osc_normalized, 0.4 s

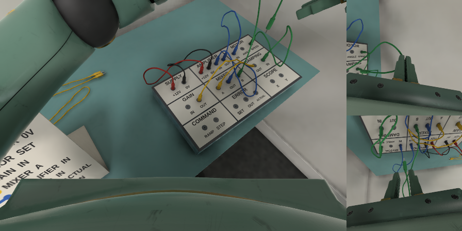R 548 -312 275, 42 45 -79, -73 69 1, 21. L 615 -241 360, 79 -44 -42, 14 -54 83, 2. Base. Head 0 66. Camera 177 0 502, 40 0 -91, 0 -100 0

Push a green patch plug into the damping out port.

[0.014, 0.004, 0.004, 0.001, -0.009, -0.014, 0.63, 0.000, 0.000, 0.000, 0.000, 0.000, 0.000, 0.99, 0.000, 0.000, 0.000, 0.000, 0.000]
